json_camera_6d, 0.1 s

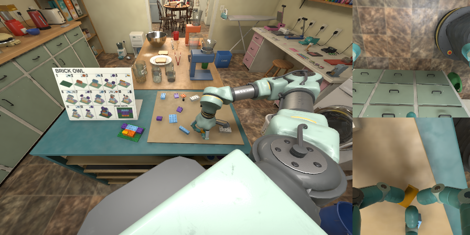R 136 81 621, 0 64 77, -80 46 -38, 18, tips 0 -18 133, 14 9 132, -14 9 132. L -541 234 250, 0 64 77, 85 -41 34, 142, tips 0 82 147, 71 -41 147, -71 -41 147. Base. Head -32 50. Camera 1438, 0 -64 -77
{"right": {"position": [0.136, 0.081, 0.621], "rotation": [0.595, 0.616, -0.516, -0.804, 0.459, -0.379], "gripper": 0.018, "thumb": [0.000, -0.018, 0.133], "index": [0.014, 0.009, 0.132], "middle": [-0.014, 0.009, 0.132]}, "left": {"position": [-0.541, 0.234, 0.250], "rotation": [-0.529, -0.651, 0.544, 0.849, -0.406, 0.339], "gripper": 0.142, "thumb": [0.000, 0.082, 0.147], "index": [0.071, -0.041, 0.147], "middle": [-0.071, -0.041, 0.147]}, "base": [0.000, 0.000, 0.000], "head": [-0.557, 0.873]}

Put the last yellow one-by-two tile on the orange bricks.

{"right": {"position": [0.134, 0.079, 0.619], "rotation": [0.595, 0.616, -0.516, -0.804, 0.459, -0.379], "gripper": 0.017, "thumb": [0.000, -0.018, 0.132], "index": [0.014, 0.009, 0.132], "middle": [-0.014, 0.008, 0.132]}, "left": {"position": [-0.540, 0.233, 0.250], "rotation": [-0.529, -0.650, 0.545, 0.849, -0.406, 0.339], "gripper": 0.142, "thumb": [0.000, 0.082, 0.147], "index": [0.071, -0.041, 0.147], "middle": [-0.071, -0.041, 0.147]}, "base": [0.000, 0.000, 0.000], "head": [-0.556, 0.873]}
